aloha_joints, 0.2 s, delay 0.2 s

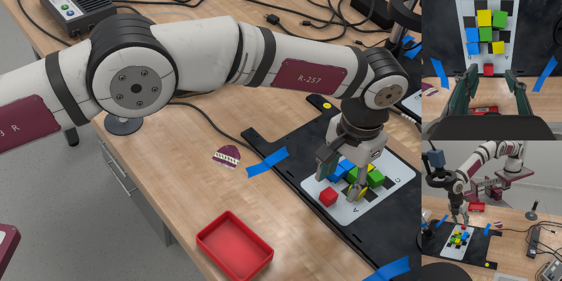R joints 63 69 -8 42 8 70 -23, 572 -655 68, 0 0 -100, -71 -70 0, 55. Torso joints 405. Camera 45 -504 739, 65 11 -75, 16 -99 0
[1.095, 1.204, -0.148, 0.728, 0.148, 1.220, -0.406, 0.46, 0.405]

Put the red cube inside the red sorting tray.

[1.093, 1.198, -0.148, 0.747, 0.148, 1.207, -0.407, 0.46, 0.405]
